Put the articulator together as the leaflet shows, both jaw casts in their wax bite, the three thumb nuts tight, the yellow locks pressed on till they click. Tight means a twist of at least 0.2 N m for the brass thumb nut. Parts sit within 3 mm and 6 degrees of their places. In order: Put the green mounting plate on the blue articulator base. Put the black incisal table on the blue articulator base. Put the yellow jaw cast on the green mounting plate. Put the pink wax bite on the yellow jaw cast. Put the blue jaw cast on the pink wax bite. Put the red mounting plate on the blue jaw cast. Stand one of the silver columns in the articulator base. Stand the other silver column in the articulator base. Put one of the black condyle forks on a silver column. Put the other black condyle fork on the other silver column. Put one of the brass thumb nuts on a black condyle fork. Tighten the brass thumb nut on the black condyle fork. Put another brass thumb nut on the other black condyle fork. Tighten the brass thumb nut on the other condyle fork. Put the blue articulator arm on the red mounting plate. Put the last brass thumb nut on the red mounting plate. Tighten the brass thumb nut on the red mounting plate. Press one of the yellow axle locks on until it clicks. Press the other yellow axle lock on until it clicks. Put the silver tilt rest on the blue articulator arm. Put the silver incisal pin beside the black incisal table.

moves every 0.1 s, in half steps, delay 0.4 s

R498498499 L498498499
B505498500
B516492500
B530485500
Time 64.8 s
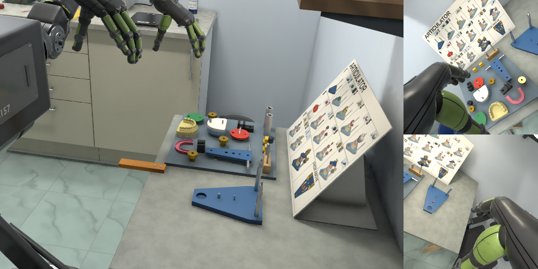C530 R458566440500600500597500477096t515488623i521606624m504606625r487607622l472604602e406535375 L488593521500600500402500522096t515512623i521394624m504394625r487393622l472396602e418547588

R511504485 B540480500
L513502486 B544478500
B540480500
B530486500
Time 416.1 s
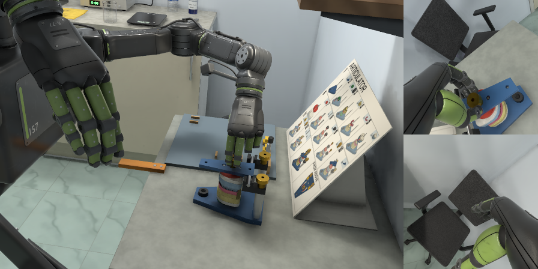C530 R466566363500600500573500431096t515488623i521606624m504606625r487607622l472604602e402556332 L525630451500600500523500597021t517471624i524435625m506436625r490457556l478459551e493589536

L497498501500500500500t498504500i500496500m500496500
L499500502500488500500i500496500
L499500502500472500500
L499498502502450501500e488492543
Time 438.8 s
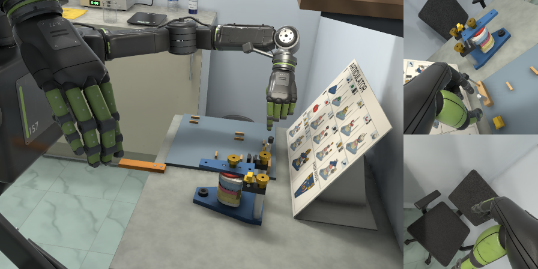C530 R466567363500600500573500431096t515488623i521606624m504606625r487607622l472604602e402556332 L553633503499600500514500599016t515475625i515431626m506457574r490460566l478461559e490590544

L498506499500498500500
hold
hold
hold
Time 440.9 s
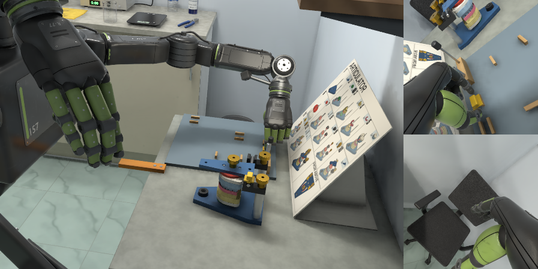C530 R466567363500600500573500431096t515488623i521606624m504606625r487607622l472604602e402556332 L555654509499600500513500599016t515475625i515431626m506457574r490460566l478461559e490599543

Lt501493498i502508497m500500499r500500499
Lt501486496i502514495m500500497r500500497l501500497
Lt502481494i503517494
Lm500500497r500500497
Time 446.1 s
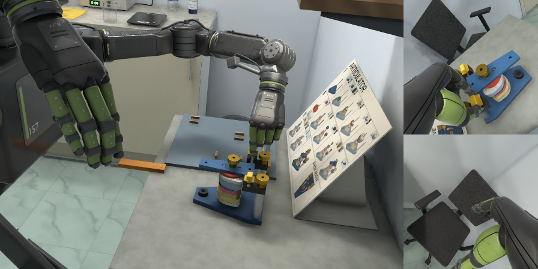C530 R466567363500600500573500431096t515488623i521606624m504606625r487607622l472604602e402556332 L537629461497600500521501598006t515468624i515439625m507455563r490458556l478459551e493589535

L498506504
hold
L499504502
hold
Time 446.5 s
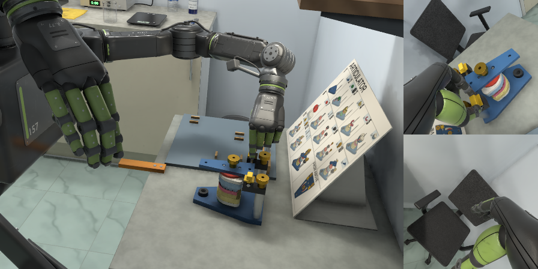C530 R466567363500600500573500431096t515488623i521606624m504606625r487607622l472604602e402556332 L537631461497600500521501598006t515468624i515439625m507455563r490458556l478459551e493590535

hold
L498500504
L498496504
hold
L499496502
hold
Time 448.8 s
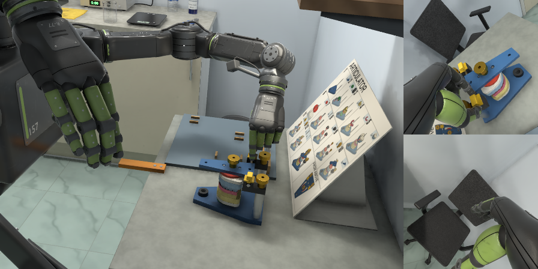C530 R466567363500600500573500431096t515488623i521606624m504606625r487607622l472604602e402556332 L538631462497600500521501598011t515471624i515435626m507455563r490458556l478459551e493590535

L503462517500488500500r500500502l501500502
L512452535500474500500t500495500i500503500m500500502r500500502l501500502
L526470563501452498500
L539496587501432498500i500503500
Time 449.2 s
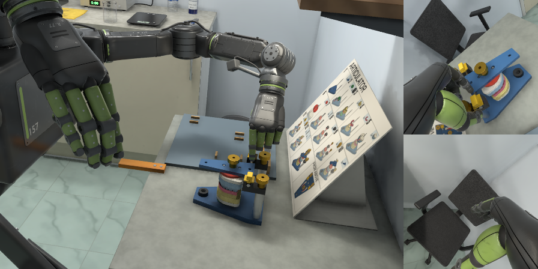C530 R466567363500600500573500431096t515488623i521606624m504606625r487607622l472604602e402556332 L538630461497600499521501598020t515477624i515429625m507456570r490460563l478461557e493589535

L543514597501426498500i500503500e461492574
L543524596503426499500t500499500i500503500
L537542581501434498500t500497499
L529562565501448498500t500499500
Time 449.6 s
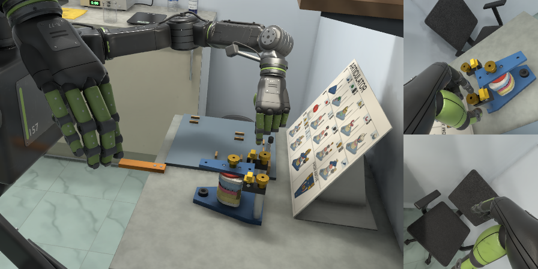C530 R466567363500600500573500431096t515488623i521606624m504606625r487607622l472604602e402556332 L541623469497600500499500600015t515474624i515431625m507457574r490460566l479461559e490585542

L517562539501468498500t500495499i500504499r500500499l500500499
L506548516501486498500t500501501i499501501r500501500l500501500
L500526504t500496499i500504499m500500499r500500499l500500499
Lt500503501i500499501m499500500r500500501l500500501
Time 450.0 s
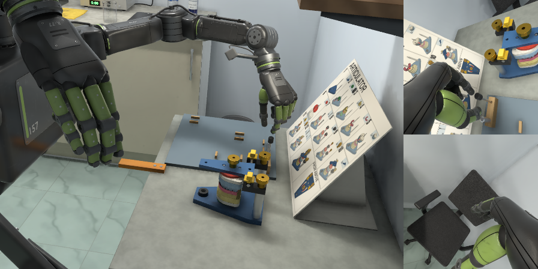C530 R466567363500600500573500431096t515488623i521606624m504606625r487607622l472604602e402556332 L551629489499600499447500585011t515471624i516434625m507457574r490460566l479461560e482585557

hold
Lm500500501
Lt500501500
hold
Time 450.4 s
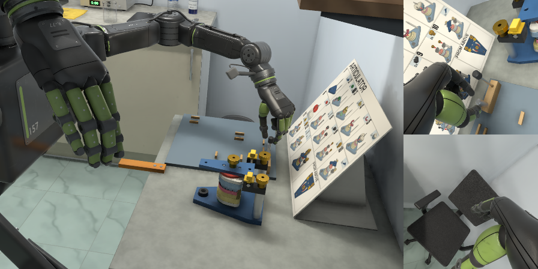C530 R466567363500600500573500431096t515488623i521606624m504606625r487607622l472604602e402556332 L553640495499600499435500576008t515469624i515436625m507457574r490460566l479461559e480589560

L498498499
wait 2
L496512498
L496526498
L498526499
L499516502
L497508501
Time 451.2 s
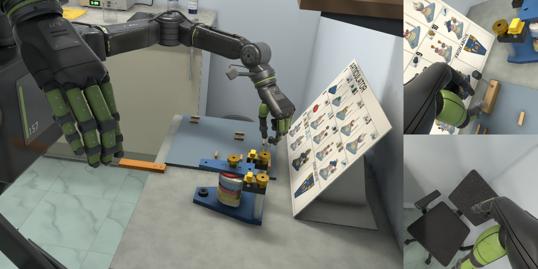C530 R466567363500600500573500431096t515488623i521606624m504606625r487607622l472604602e402556332 L553640494499600500435500576011t515472624i515435626m506457574r490460567l478461560e480589560

hold
hold
Lt500494500i500507500
hold
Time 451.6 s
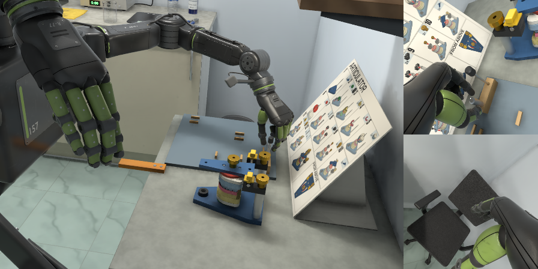C530 R466567363500600500573500431096t515488623i521606624m504606625r487607622l472604602e402556332 L553645494499600500435500576011t515472624i515435626m506457574r490460567l478461560e480591560

Lt500495500i501507500
Lt500495500i501507500
Lt500497500i501505500
Lt500495498i501507497m500500499r500500499l501500499
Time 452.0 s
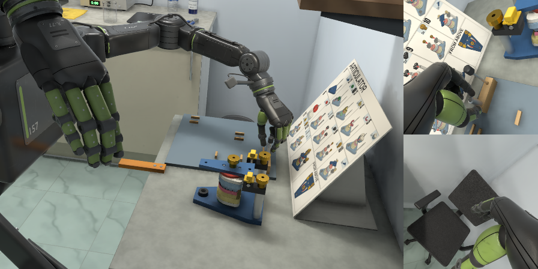C530 R466567363500600500573500431096t515488623i521606624m504606625r487607622l472604602e402556332 L553645494499600500435500576006t515469625i515438626m506457574r490460567l478461560e480591560

Lt501490496i502512495m500500497r500500497l501500497
Lt502485494i503515493
Li502514494m500500497r500500497l501500497
Lt502485495i502515494m500500497r500500497l501500497
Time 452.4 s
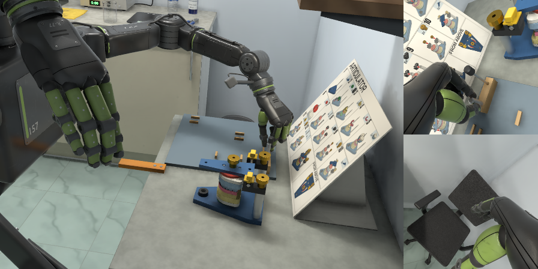C530 R466567363500600500573500431096t515488623i521606624m504606625r487607622l472604602e402556332 L553645494500600499435500576002t515466625i516443627m506457574r490460567l478461560e480591560

Lm500500497r500500497
Lm500500497r500500497l500500498
hold
Lm500500497r500500497l500500498
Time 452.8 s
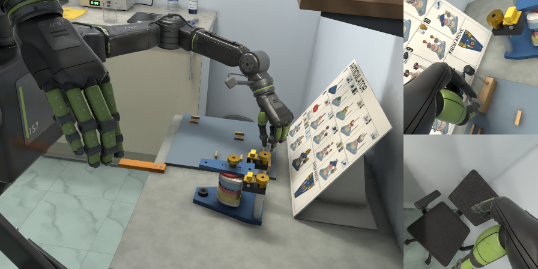C530 R466567363500600500573500431096t515488623i521606624m504606625r487607622l472604602e402556332 L553645494499600500435500576000t515465624i516444626m506456571r490460563l479461556e480591560

hold
L500494500m500500497r500499498l500499498
L498488499
L497482501
L497478501m500499498r499499499l500499499
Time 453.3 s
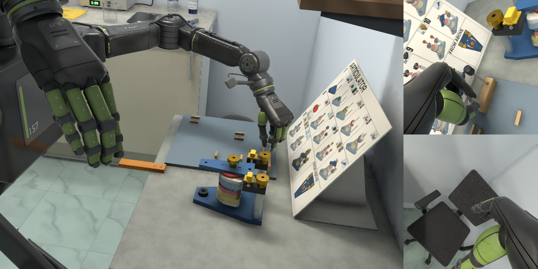C530 R466567363500600500573500431096t515488623i521606624m504606625r487607622l472604602e402556332 L553645494499600499435500576000t515465624i516444626m507456566r491460559l479461553e480591560

L497478501e501484498
L498482499e501486498
Lr500498499l500499500
hold
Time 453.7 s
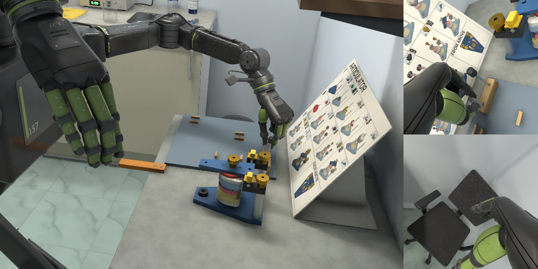C530 R466567363500600500573500431096t515488623i521606624m504606625r487607622l472604602e402556332 L553643494500600499435500576000t515465624i516444626m507456564r491459557l479460552e480591560

hold
hold
L496478500
L495454496
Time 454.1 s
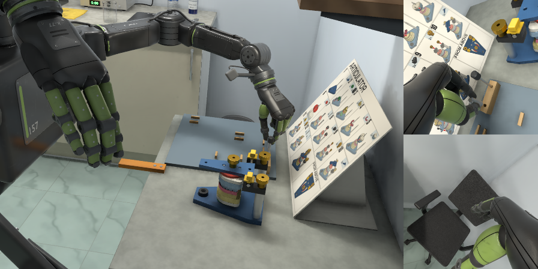C530 R466567363500600500573500431096t515488623i521606624m504606625r487607622l472604602e402555332 L553640494499600499435500576000t515465624i516444626m507455562r490458556l478458551e480588560

L491432482
L483422466
L475428444
L470444428e515466472
L464462417
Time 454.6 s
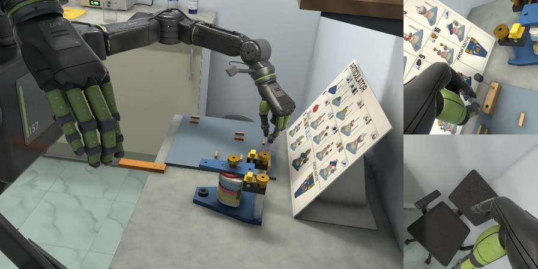C530 R466567363500600500573500431096t515488623i521606624m504606625r487607622l472604602e402555332 L553636494500600499435500576000t515465624i516444626m507455562r490457556l478458551e480587560

L462476411
L460488411
L460494411500500500500e522478453
L462506411
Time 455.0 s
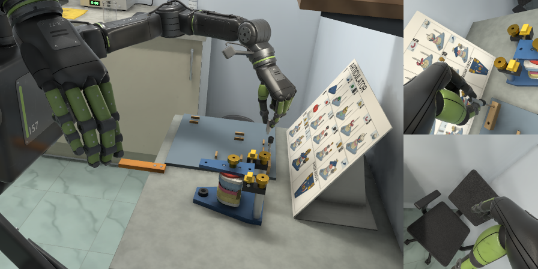C530 R466567363500600500573500431096t515488623i521606624m504606625r487607622l472604602e402555332 L548621482500600499435500576000t515465624i516444626m507455562r490457556l478458551e482580556

L465516419
L475528446
L486530473
L494520493
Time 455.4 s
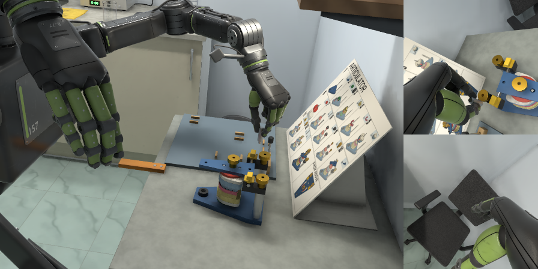C530 R466567363500600500573500431096t515488623i521606624m504606625r487607622l472604602e402556332 L540618462499600500435500576000t515465624i516444626m507455562r490457556l478458551e487576546

L497506501
hold
hold
hold
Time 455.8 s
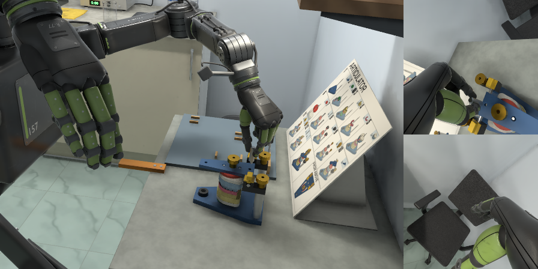C530 R466567362500600500573500431096t515488623i521606624m504606625r487607622l472604602e402556332 L535624449499600500435500576000t515465624i516444626m507455562r490457556l478458551e490576539

hold
hold
L500498504
hold
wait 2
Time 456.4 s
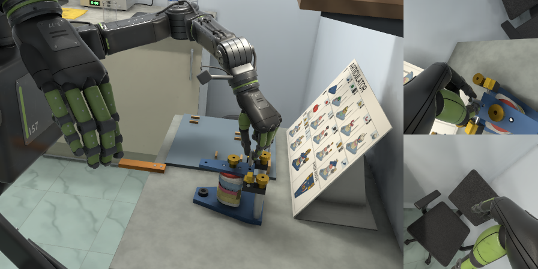C530 R466567363500600500573500431096t515488623i521606624m504606625r487607622l472604602e402556332 L534625449499600499435500576000t515465624i516444626m507455562r490457556l478458551e491576539

Lt503486496
L497500501
L497504501
L497506501
L499506502
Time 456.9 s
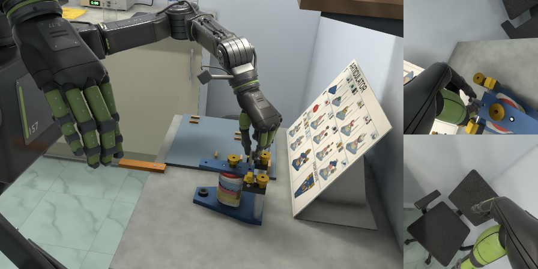C530 R466567363500600500573500431096t515488623i521606624m504606625r487607622l472604602e402556332 L535625449499600499435500576000t515465624i516444626m507455562r490457556l478458551e490577539

L499504502
L498506504
L496508503
L497508501
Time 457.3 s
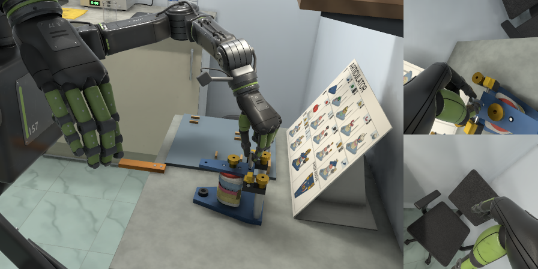C530 R466567363500600500573500431096t515488623i521606624m504606625r487607622l472604602e402556332 L535626449499600499435500576001t516465624i516444626m507455562r490457556l478458551e491577539

L499504502
L499502502
hold
hold
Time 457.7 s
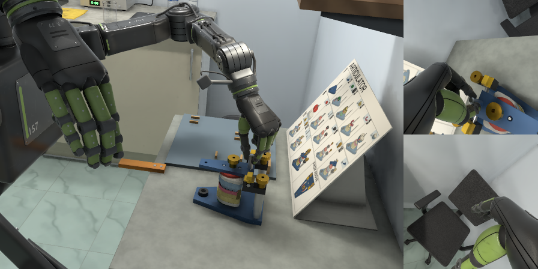C530 R466567363500600500573500431096t515488623i521606624m504606625r487607622l472604602e402556332 L535628449499600499435500576001t516465624i516444626m507455562r490457556l478458551e491578539

Lt501493498i501508498
Lt500501500i500501500
Lt500502500i500498500
Lt500504500i500496499
Lt500505500i499493499m500500502r500501502l500501501
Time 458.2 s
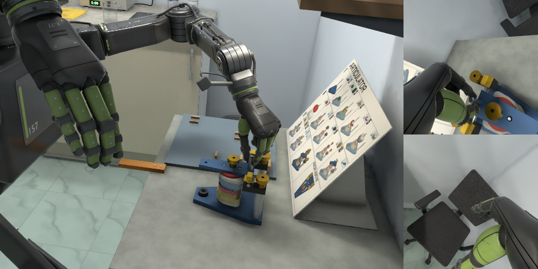C530 R466567363500600500573500431096t515488623i521606624m504606625r487607622l472604602e402556332 L535628449499600499435500576000t516465624i516444626m507455562r490457556l478458551e491578539

Lm500501507r500500504l500500503
L497496501500500500500t499501500i499497500m500501505r500501503l500501504
Lm500501507r500502506l501503504
Lm500500505l501502505
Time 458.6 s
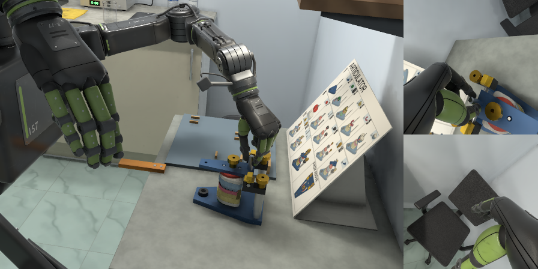C530 R466567363500600500573500431096t515488623i521606624m504606625r487607622l472604602e402556332 L535629449499600500435500576005t516468624i516441626m507455562r490457556l478458551e491578539

Lm499500505r500499503
Lr500500502
Lr500500502l500500501
hold
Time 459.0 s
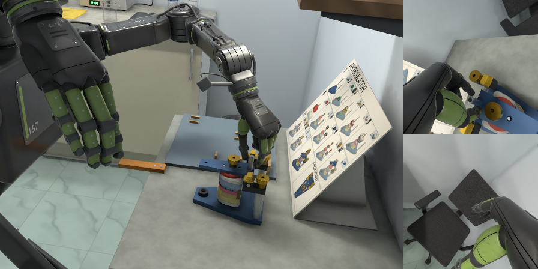C530 R466567363500600500573500431096t515488623i521606624m504606625r487607622l472604602e402556332 L535629449499600500435500576010t515471624i515436625m507457569r490459561l478460555e491578539

Lr500501501
L498492504
L498484504
L501474507500498500500
L504466515500496500500
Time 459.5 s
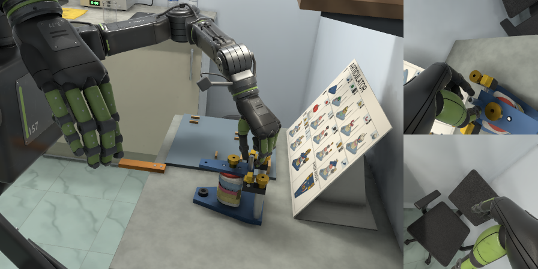C530 R466567363500600500573500431096t515488623i521606624m504606625r487607622l472604602e402556332 L535629449499600500435500576009t515470624i515436625m506457574r490459566l478461559e491578539

L514472535500490500500t500502500i500498500e489486519
L529492565500482500500e484496534
L540506585500476500500e479506545
L541512590500474500500e480510543
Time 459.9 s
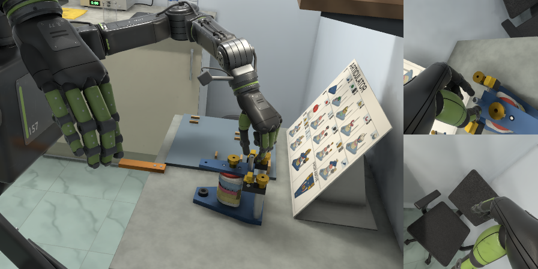C530 R466567363500600500573500431096t515488623i521606624m504606625r487607622l472604602e402556332 L535625450499600500435500576009t515470624i515436625m506457574r490460566l478461559e491577539

L540510589500474500500e479508541
L539510587500476500500e478508538
L533512571501480498500
L524514549501486498500
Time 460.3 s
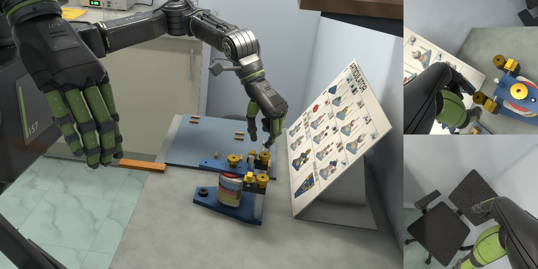C530 R466567363500600500573500431096t515488623i521606624m504606625r487607622l472604602e402556332 L542624465499600500424500565012t515472624i515434625m506457574r490460566l478461559e487576546

L511514527500492500500
hold
L499500502
hold
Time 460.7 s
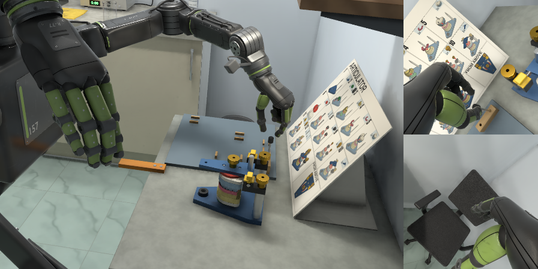C530 R466567363500600500573500431096t515488623i521606624m504606625r487607622l472604602e402556332 L550627481499600499414500552012t515472624i515434625m506457574r490460566l478461559e483578554

hold
hold
hold
L496498498
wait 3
L497512501
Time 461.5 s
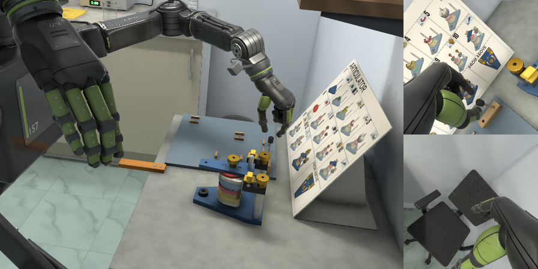C530 R466567363500600500573500431096t515488623i521606624m504606625r487607622l472604602e402556332 L551628484499600499413500550012t515472624i515434625m506457574r490460566l478461559e482580555

L499524502
L499526502
L499518502
L497508501
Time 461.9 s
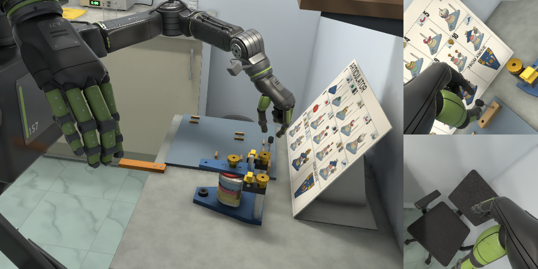C530 R466567363500600500573500431096t515488623i521606624m504606625r487607622l472604602e402556332 L551629483499600499413500550012t515472624i515434625m506457574r490460566l478461559e482580555

hold
hold
Lt500494500i500504500
hold
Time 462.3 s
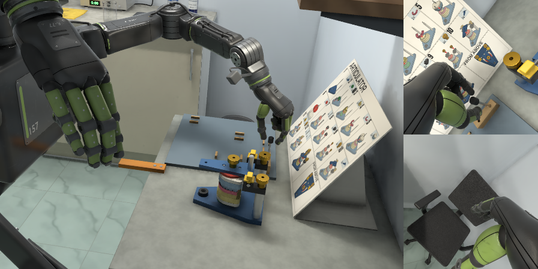C530 R466567363500600500573500431096t515488623i521606624m504606625r487607622l472604602e402556332 L551634484499600499413500550012t515472624i515434625m506457574r490460566l478461559e482582555

Lt500495500i500504500
Lt500495500i500504500
Lt500496500i500504500
hold
Lt501495498i501505498
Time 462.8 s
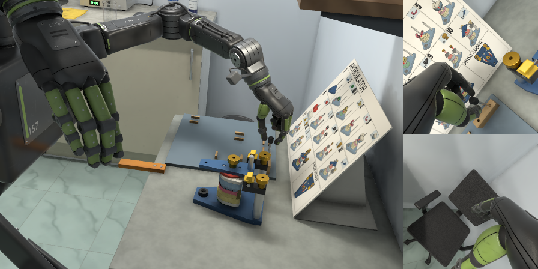C530 R466567363500600500573500431096t515488623i521606624m504606625r487607622l472604602e402556332 L551634483499600499413500550007t515468624i516437625m506457574r490460566l478461559e482582555

Lt501490496i502510496m500500497r500500497l501499498
Lt501486495i502514495
Li502513496m500500497r500500497l501500497
Li502512496m500500497r500500497l500500498
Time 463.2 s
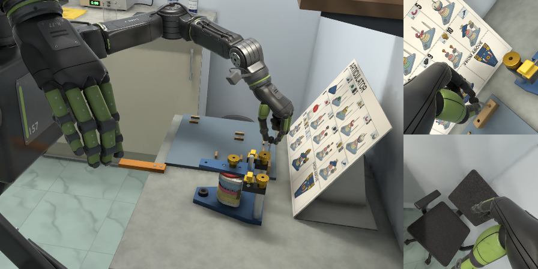C530 R466567363500600500573500431096t515488623i521606624m504606625r487607622l472604602e402556332 L551634483499600499413500550003t515465625i515439626m506457574r490460566l478461559e482582555

Lm500500497r500500497l500500498
Lm500500497r500500497l500500498
hold
Lt502487496m500500497r500499497l500499498
